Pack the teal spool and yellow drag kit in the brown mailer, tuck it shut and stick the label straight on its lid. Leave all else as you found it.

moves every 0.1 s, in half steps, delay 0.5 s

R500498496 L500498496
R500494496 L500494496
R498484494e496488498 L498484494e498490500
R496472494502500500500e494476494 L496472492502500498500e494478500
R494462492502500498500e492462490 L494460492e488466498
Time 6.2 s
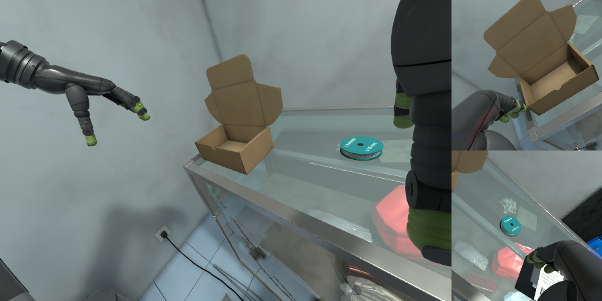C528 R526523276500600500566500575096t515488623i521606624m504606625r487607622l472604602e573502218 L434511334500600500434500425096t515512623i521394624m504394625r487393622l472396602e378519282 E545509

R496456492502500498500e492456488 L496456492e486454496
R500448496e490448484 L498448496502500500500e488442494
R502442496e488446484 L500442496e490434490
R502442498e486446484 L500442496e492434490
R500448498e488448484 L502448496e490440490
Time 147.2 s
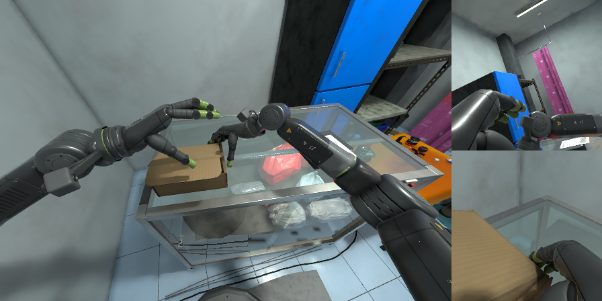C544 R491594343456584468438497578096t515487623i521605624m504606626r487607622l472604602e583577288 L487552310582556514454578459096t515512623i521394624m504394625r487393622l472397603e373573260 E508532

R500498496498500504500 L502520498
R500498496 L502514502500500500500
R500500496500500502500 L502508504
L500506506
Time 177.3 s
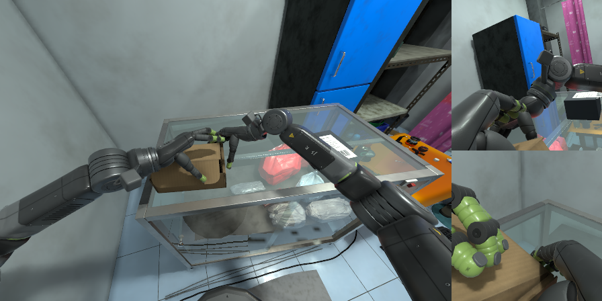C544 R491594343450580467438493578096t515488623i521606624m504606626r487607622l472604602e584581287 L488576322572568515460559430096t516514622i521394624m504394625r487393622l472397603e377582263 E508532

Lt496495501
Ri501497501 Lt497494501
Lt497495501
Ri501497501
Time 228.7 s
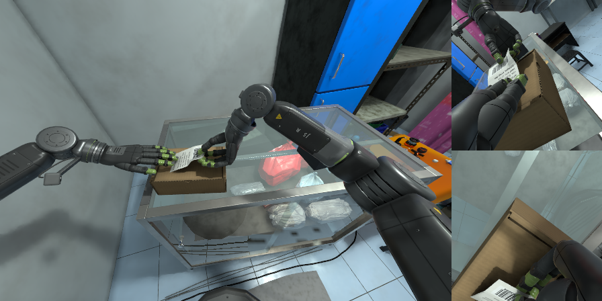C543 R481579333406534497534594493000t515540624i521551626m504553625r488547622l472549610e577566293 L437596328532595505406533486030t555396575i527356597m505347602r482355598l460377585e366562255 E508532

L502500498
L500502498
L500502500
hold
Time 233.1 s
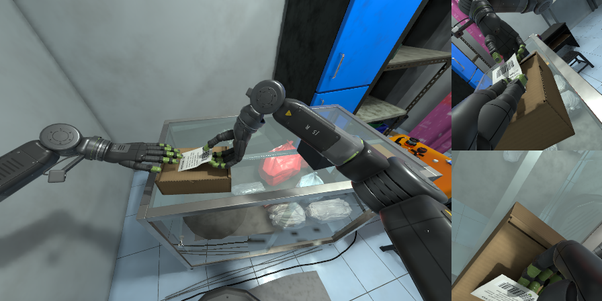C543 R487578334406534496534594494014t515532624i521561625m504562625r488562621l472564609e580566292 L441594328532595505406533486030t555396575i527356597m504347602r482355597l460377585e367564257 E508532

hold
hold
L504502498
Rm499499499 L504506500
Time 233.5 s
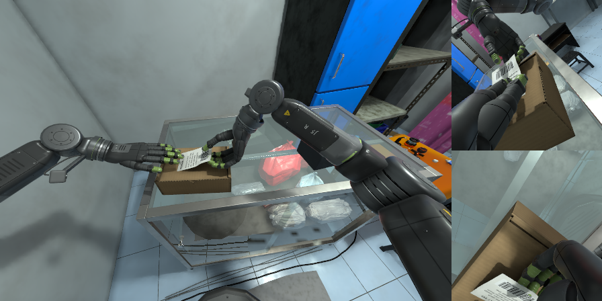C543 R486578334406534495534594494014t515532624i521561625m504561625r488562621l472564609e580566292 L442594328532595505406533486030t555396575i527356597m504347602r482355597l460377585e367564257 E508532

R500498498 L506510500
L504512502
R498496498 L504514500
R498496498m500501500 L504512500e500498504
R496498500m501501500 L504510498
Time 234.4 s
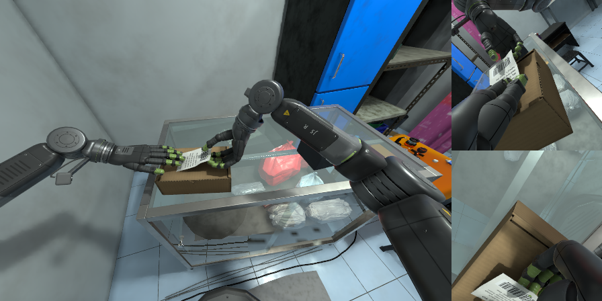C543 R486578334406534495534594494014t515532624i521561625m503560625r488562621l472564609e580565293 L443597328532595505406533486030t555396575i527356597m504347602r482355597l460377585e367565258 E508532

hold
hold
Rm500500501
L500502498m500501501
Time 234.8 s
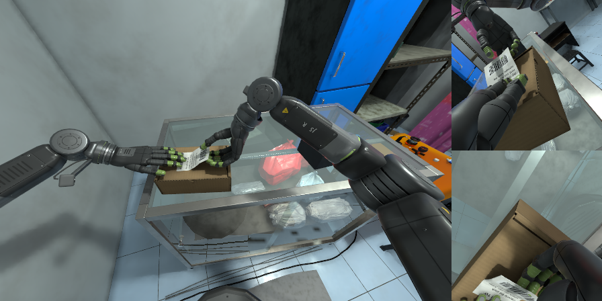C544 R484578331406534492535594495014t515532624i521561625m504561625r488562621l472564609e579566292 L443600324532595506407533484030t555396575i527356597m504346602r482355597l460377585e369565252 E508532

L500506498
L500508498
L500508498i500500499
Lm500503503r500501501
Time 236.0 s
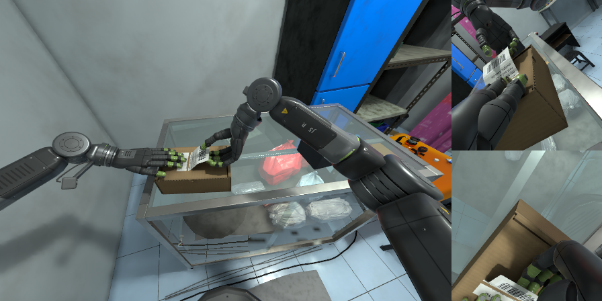C544 R484579331406534492535594495014t515532624i521561625m504561625r488562621l472564609e579566292 L442602324533594507407534484032t555396575i527355595m505344599r483353595l460377585e368566252 E508532

Li500503503r500505505
hold
Lm500507508r500505506
L498508496i500503504m499508508r500504505
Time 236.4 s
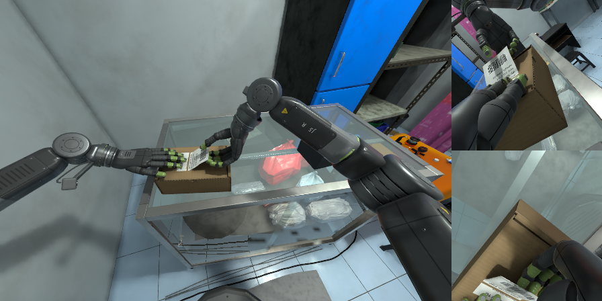C544 R484579331406534492535594495014t515532624i521561625m503562625r488562621l472564609e579566292 L442602324534594507408535484031t555396575i527355596m504345599r482354595l460377585e368566251 E508532

Lm499508509r500505506
hold
R502498498 Lm500508509r500505506
R506498498
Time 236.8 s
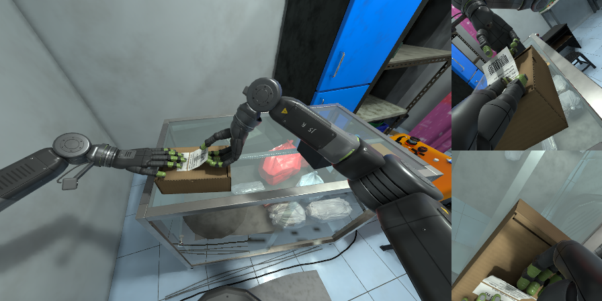C544 R484579331406534492535594495014t515532624i521561625m504562626r488562621l472564609e579567293 L442602324534594507408535484031t555396575i527356596m504345600r482354596l460377585e368566252 E508532

R508498500 Lm500508508r500505506
R510498498
R510498498 Lr500504505
R512498497 Lm500509509r500505505
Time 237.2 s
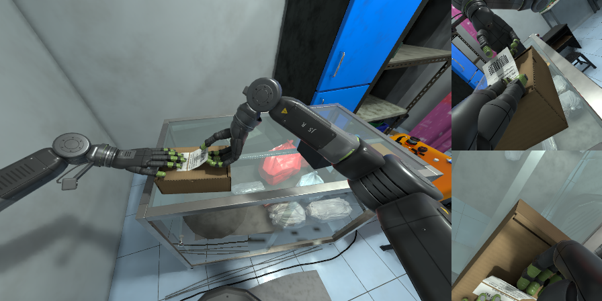C544 R484579331406534492535594495014t515532624i521561625m504562626r488562621l472564609e579567293 L442602324535594507408535484030t555396575i527356597m504346601r482355597l460377585e368566252 E508532

R510498500 Lr500507507
R510498500
R510498498 Lr500505505
R512498497 L498508498
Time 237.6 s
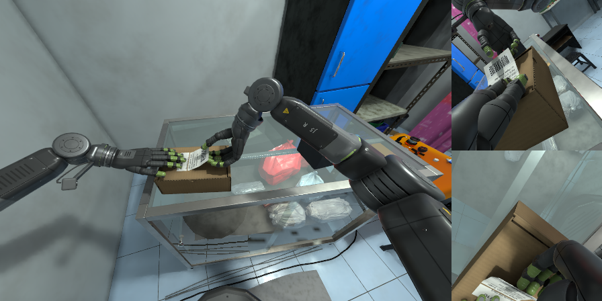C544 R485579331406534493535594495014t515532624i521561625m504562626r488562621l472564609e579567292 L442602324535593507408535484030t555396575i527357597m504346601r482355597l460377585e368566252 E508532

R512496497
R512496497
R512496497 Li500502502
R514498497 Lm500508509
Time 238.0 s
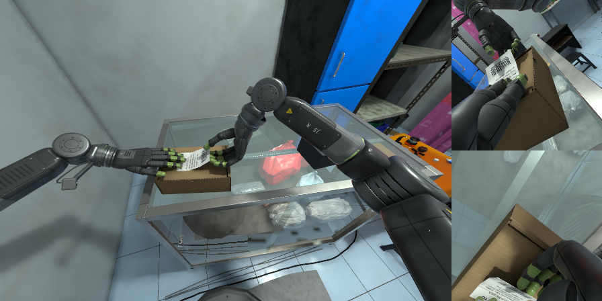C544 R487579331406534492535594495014t515532624i521561625m504562626r488562621l472564609e581567292 L442602324535593507408536484030t555396575i527357597m504346601r482355598l460377585e368566252 E508532

R514498497 Li500502501
R514498497
R514498499 Li500501501r500504504
R514498499 Li500503503m499508508
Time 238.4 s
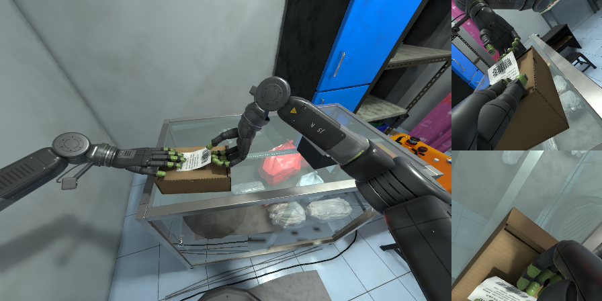C544 R489579331406534492535594495014t515532624i521561625m504562626r488562621l472564609e582567291 L442602324535594507408535484029t555396575i527357598m504347602r482355598l460377585e368566252 E508532

R510498500
R506498498 Li500502503
Li500502503
hold
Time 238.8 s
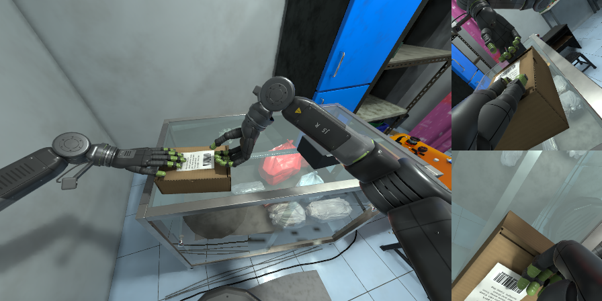C544 R492578331406534492535594495014t515532624i521561625m504562626r488562621l472564609e584567291 L442602324535594507408535484029t555396575i527358597m505346602r482355598l460377585e368566252 E508532

Li500501501
L498510496
R506498498 Li500500501
R512500497 L498508496
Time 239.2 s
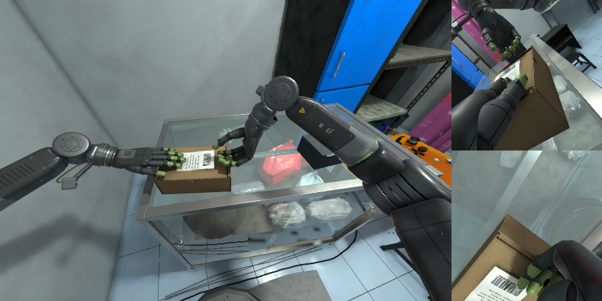C544 R494579331406534492535594495014t515532624i521561625m504562626r488562621l472564609e585567290 L442602324535594507408535484029t555396575i527358598m504347602r482356598l460377585e368566252 E508532

R520502497 Li500501501m500509509
R526504499
R530506499 Li499505505
R530510499 Li500500499
R530514497
R526518497 Li500499498r500503504
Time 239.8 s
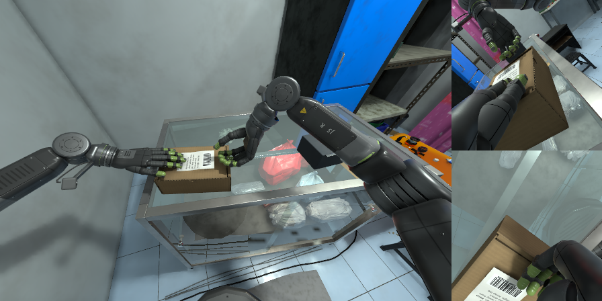C544 R495579331406534493535594495014t515532624i521561625m504562626r488562621l472564609e586567290 L442602324535594507408535484030t555396575i527356597m504346602r482355597l460377585e368566252 E508532

R520524499 Li500499498
R512528501 Li500499497m500508507r500503503
R506528502 Li500499497r500502503
R500522500 Li500499497
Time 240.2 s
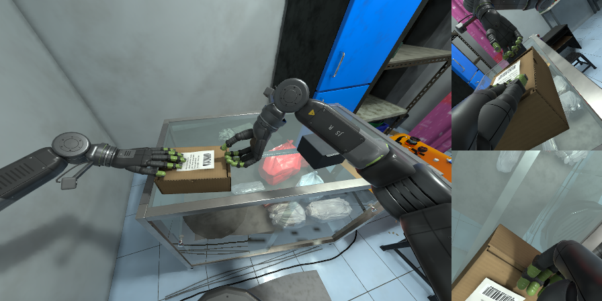C544 R500580332406534493535594495014t515532624i521561625m504562626r488562621l472564609e590569288 L443601324535594507408535484029t555396575i527358599m504347603r482356598l460377585e368566252 E508532

R496514498 Li500499496
R496508498 Li500499495m500507508r500502503
Li500500498
R498500498 Li500500501r500503503
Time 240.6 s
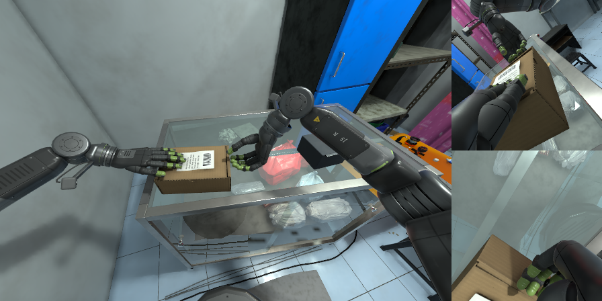C544 R504585332406534492535594495014t515532624i521561625m504562626r488562621l472564609e593571286 L442601324535594507408535484029t555396575i527358598m504347602r482356598l460377585e368566252 E508532

Lm500509509r500502502
Rm499501500 Li500502503
Li500500501m500509510
L500508498i500501501r500503503
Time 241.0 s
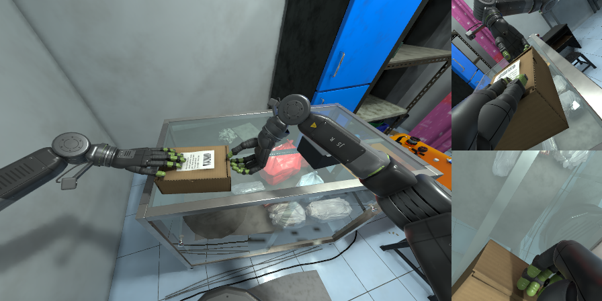C544 R503589332406534492535594495014t515532624i521561625m504561625r488562621l472564609e593573286 L442602324534594507408535484030t555396575i527357595m504346601r482355597l460377585e368566252 E508532

L502510498i500500501
L506510498m499509509r500504503
L508510496m499508509
Rm500500501 L512510495
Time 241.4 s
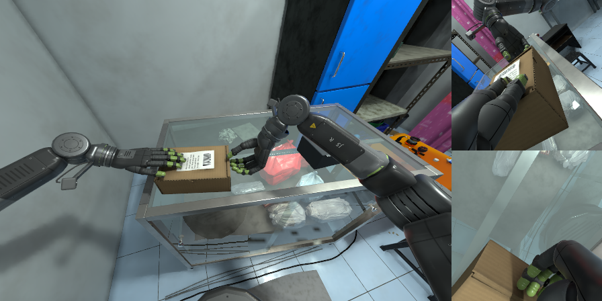C544 R503589332406534492535594495014t515532624i521561625m504561625r488562621l472564609e593573286 L442602324534594507408535484030t555396575i527357596m504346601r482354597l460377585e368566251 E508532

L514510497i500503503m499508508r500504504
L516510497m499509509
L516512497i500502502r500503503
L516512495i500499498r500502503
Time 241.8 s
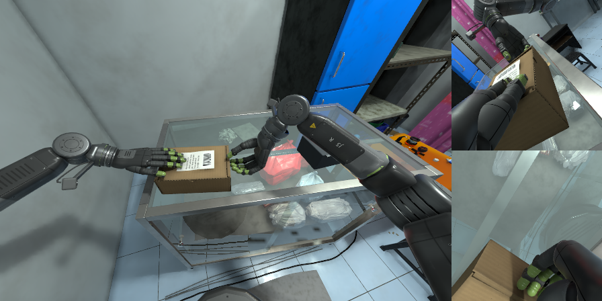C544 R503589332406534493535594495014t515532624i521561625m504562625r488562621l472564609e593573286 L443602325535593507408536484030t555396575i527356596m505346602r483355597l460377585e368566252 E508532

Rm501501501 L516512495m499508507
L514512495i500499498
hold
Li499500500m500509508
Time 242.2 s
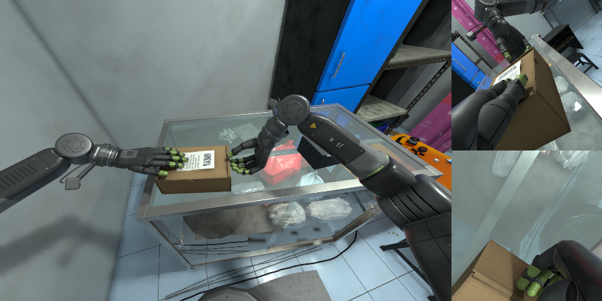C543 R504587335406535495535594494014t515532624i521561625m504561625r488562621l472564609e593572286 L445600329536593507408536486029t555396575i527358598m505347603r483357598l460377585e367565258 E508532

Li500500501m500507508r499502503
hold
hold
Rm499501501 L508512495r500502503
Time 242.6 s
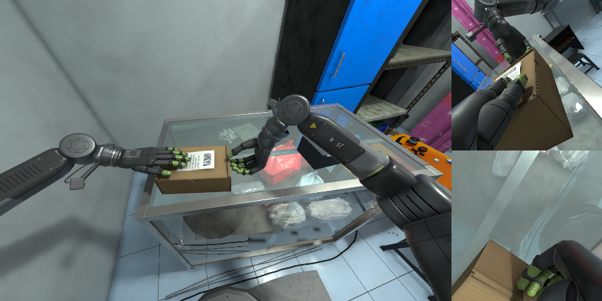C543 R504587334406534495535594494014t515532624i521561625m504561625r488562621l472564609e593572286 L447600329536593507408537486029t555396575i527357596m504347602r483356598l460377585e368566259 E508532

L510512495499502510500i500500499r500502502
L514512495i500501500m501508509r500503503
L516512495501502510500r500506507
L520514495501502510500m501508508r500502502
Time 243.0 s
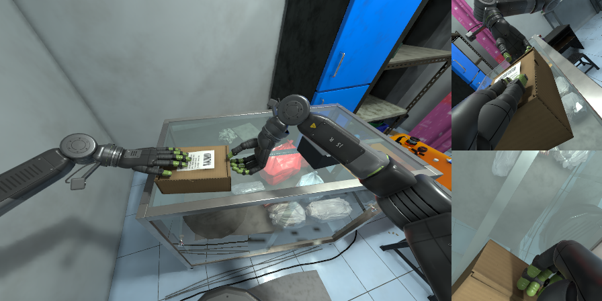C543 R504587334406534495535594494014t515532624i521561625m505561625r488562621l472564609e593572286 L447600329536593507408537486030t555396575i527356597m504347602r482355598l460377585e368566259 E508532

L522516494503502510500m501507507r500501501
L524516494
L526514494i500501501r501501500
Rm500501500 L525514492r501501499
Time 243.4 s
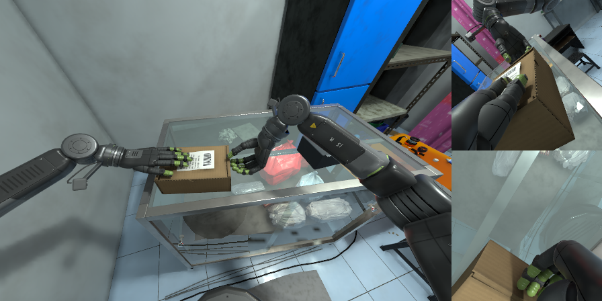C543 R504587335406534495535594494014t515532624i521561625m504561625r488562621l472564609e593572286 L448600329536593508408537487030t555396575i527357596m504347602r482356598l460377585e368567260 E508532

L525516492r501501499
L525516492m501509508r501501499
L525514492r501501498
Rm501501501 L523514492i500501502r501504501
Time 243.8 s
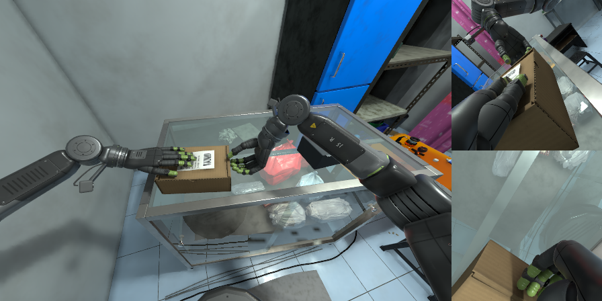C543 R504587335406535495535594494014t515532624i521561625m504561625r488562621l472564609e593572286 L452601330537592511408538488030t555396575i527357596m504346601r482356599l460377585e369568261 E508532

L523514492i500500502m501510509r501500498
L523514492r500496495
L524516494m502509509r501500500
L524514494i500500501m502510510r500499500
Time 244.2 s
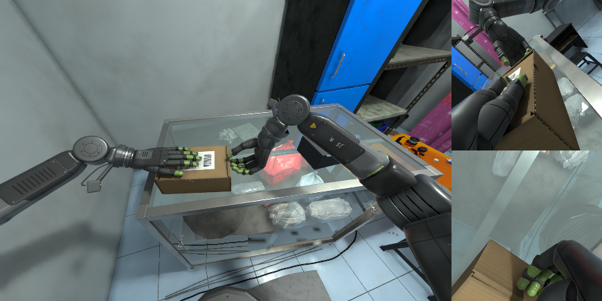C543 R504587335406534495535594494014t515532624i521561625m504562625r488562621l472564609e593572286 L456601330536592511408538487030t555396575i527357596m504346601r482355598l460377585e370570262 E508532

Rm499501501 L526514494i500501501m502510511
L524514494i500502502m502511512r499501502
L521516492i500502503m502511513r500502504
Rm500501501 L521516492i500503503m502512513r500502504
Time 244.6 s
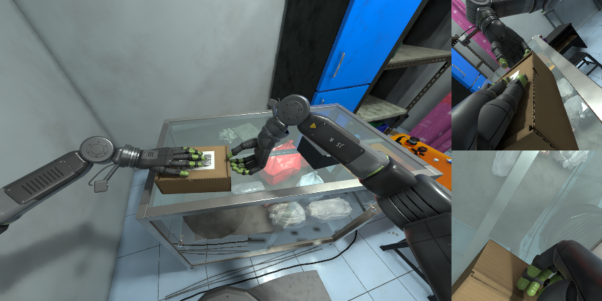C543 R504587334406534495535594494014t515532624i521561625m505562625r488562621l472564609e593572286 L460601330536593511408537487031t555396575i527355595m503346600r483354593l460377585e371571265 E508532

L521516492i501502502m502510512r500503505
L520516493i501502502m502511512r500501502
L518516493i501503503m502510511r500501502
L516516493m502511512
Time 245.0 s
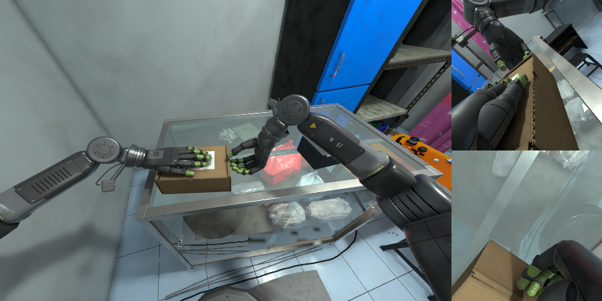C543 R504587335406534495535594494014t515532624i521561625m504561625r488562621l472564609e593572286 L464601330537592511408538488031t555396575i527355595m504346600r482354595l460377585e373573267 E508532

L514516493r500503503
L510514493i500504504m501512512r501504504
hold
Li500504504r500501501
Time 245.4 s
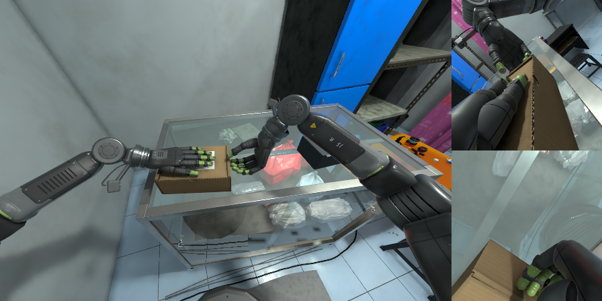C543 R504587335406534495535594494014t515532624i521561625m504561625r488562621l472564609e593572286 L467601330537592511408538487031t555396575i527355595m505345601r482354596l460377585e374575268 E508532

Li500504504m501509509
Li500504505m501510509r501501501
hold
hold
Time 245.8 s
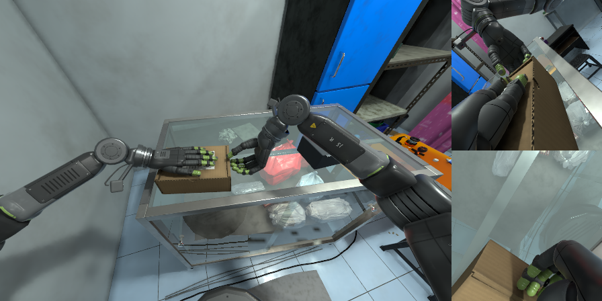C543 R504587335406535495535594494014t515532624i521561625m504561625r488562621l472564609e593572286 L468601330537592511409538487030t555396575i527356596m505346602r482355597l460377585e375575269 E508532

L504504496i501504505r501502502
L504494496m501511510
L504480496497500514500i501503504m501511510
L500470496m501508508r500499500
L483462493497498512500i500500501m501505506
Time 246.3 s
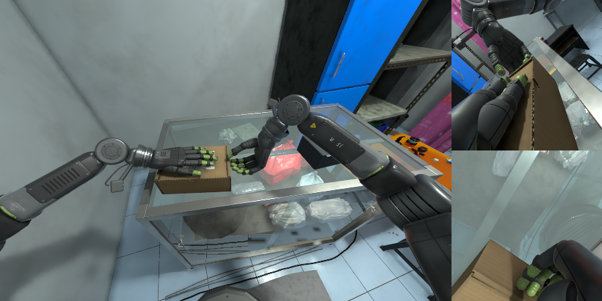C543 R504587335406534495535594494014t515532624i521561625m504561625r488562621l472564609e593572286 L468601330537592511409538487030t555396575i526356596m504347602r482355597l460377585e375575270 E508532

L463458493497496510500i499498497m501502502r500499499
Rm500499499 L445460490497494510500i499497496m500495496
L435464489497494508500m499492492
L433470489497494508500i500497496m499492492r500501500
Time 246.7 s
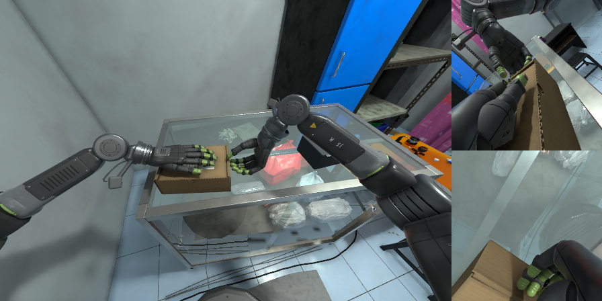C544 R503589332406534492535594495014t515532624i521561625m504561626r488562621l472564609e593573285 L468600326534594510408535484026t555396575i527359600m505352607r483356599l460377585e376576265 E508532

L435472489496494508500r500501500
L442474493496494508500r499497496
L444474493496494506500
L444476493496494506500
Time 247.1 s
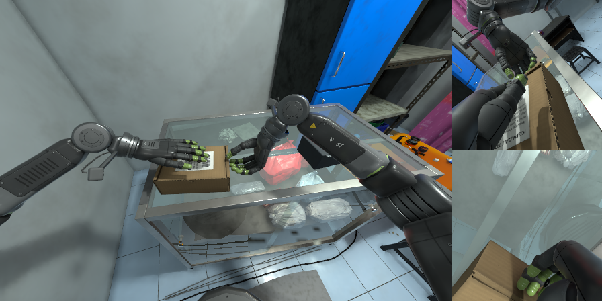C544 R503589332406534492535594495014t515532624i521561625m504562626r488562621l472564609e593573285 L460593324528596509406529481025t555396575i526359600m505353608r483357600l460377585e374571262 E508532

L443478491496496506500
L449480490498496506500
L455482490498496504500
L468486494498498504500
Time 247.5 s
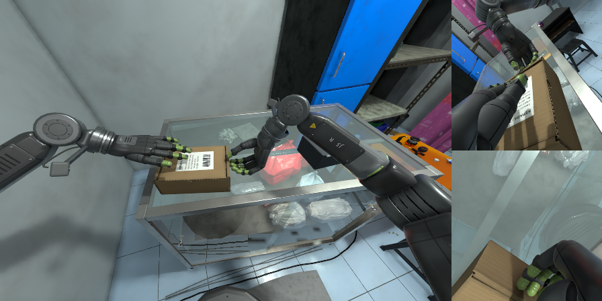C544 R503589332406534492535594495014t515532624i521561625m504561625r488562621l472564609e593573285 L447587322523597507406524476028t555396575i526359600m505347602r483360603l460377585e369564255 E508532

L476490495498498504500
hold
L496496498r500497496
hold
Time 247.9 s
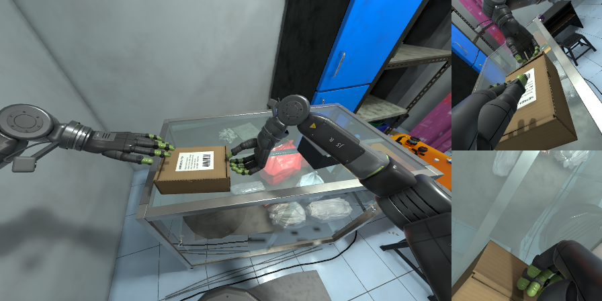C544 R503589332406534492535594495014t515532624i521561625m504561625r488562621l472564609e593573285 L436583320519598506406520473028t555396575i526359600m505347602r482358602l460377585e367558248 E508532

hold
hold
L504504502500502498500
L504510506502506496500
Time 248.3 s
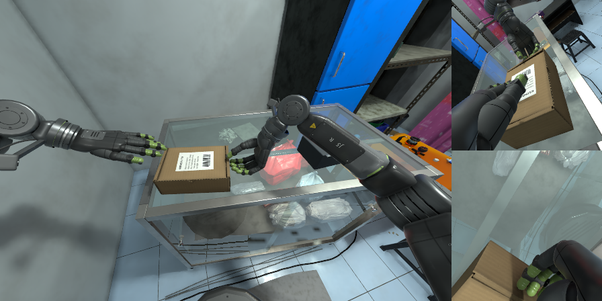C544 R503589332406534492535594495014t515532624i521561625m504561625r488562621l472564609e593573285 L432582319518598505406518471028t555396575i526359600m505347602r482358602l460377585e366556245 E508532

L507520512504510494500
L511526517504514494500
L517534517504516492500
L519538517506518490500
L523538515506518490500
